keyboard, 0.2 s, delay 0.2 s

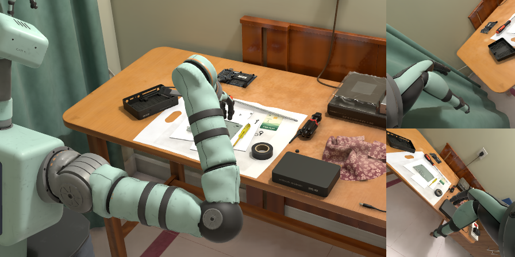R 3 747 1141, 0 100 0, 52 -1 85, 75, tips 13 -4 105, 18 83 106, 3 84 105. L -556 645 1665, 0 100 0, -52 0 -85, 81, tips 13 10 103, 18 -89 104, 3 -89 105. Camera 1017, -4 55 83, 100 7 0

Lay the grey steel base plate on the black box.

R> a6 f21 w40 i1 l1 x34 thumb 0 7 0 index 0 -7 0 middle 0 -8 0
